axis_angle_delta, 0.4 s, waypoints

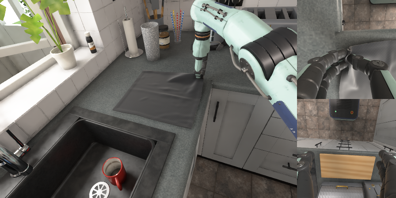R 528 65 1259, 0 0 -100, 0 100 0, 152, tips 0 -92 177, 15 90 178, -15 90 178. L 617 668 968, 0 0 -100, -100 -3 0, 0, tips 0 12 177, 15 -8 178, -15 -7 179. Camera -76 560 1449, 64 38 -67, 40 -91 -13

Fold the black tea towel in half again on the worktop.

right position: 0.0 0.0 0.0
left position: -2.4 -0.1 1.4; rotation: -0.10 0.73 -0.67 0.1; thumb: 0.0 -2.1 -1.1; index: 0.0 1.7 -0.7; middle: 0.0 1.7 -0.8
